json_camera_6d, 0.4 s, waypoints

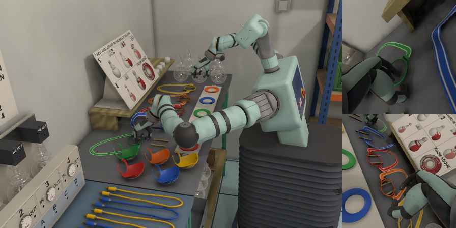R 157 -188 1784, 4 88 47, -99 11 -13, 15, tips 14 20 90, 14 59 91, 6 36 62. L -127 119 1497, 4 88 47, 98 -13 16, 9, tips 15 -24 91, 15 -54 91, 6 -37 63. Base. Camera 1596, -5 -88 -47
{"right": {"position": [0.157, -0.188, 1.784], "rotation": [0.162, 0.458, -0.874, -0.986, 0.108, -0.126], "gripper": 0.015, "thumb": [0.014, 0.020, 0.090], "index": [0.014, 0.059, 0.091], "middle": [0.006, 0.036, 0.062]}, "left": {"position": [-0.127, 0.119, 1.497], "rotation": [-0.204, -0.452, 0.868, 0.978, -0.135, 0.159], "gripper": 0.009, "thumb": [0.015, -0.024, 0.091], "index": [0.015, -0.054, 0.091], "middle": [0.006, -0.037, 0.063]}, "base": [0.000, 0.000, 0.000]}

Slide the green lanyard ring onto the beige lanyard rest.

{"right": {"position": [0.157, -0.188, 1.784], "rotation": [0.162, 0.458, -0.874, -0.986, 0.109, -0.126], "gripper": 0.016, "thumb": [0.014, 0.020, 0.090], "index": [0.014, 0.059, 0.091], "middle": [0.006, 0.036, 0.062]}, "left": {"position": [-0.127, 0.121, 1.498], "rotation": [-0.203, -0.452, 0.869, 0.978, -0.135, 0.158], "gripper": 0.003, "thumb": [0.015, -0.029, 0.090], "index": [0.015, -0.050, 0.091], "middle": [0.006, -0.037, 0.062]}, "base": [0.000, 0.000, 0.000]}
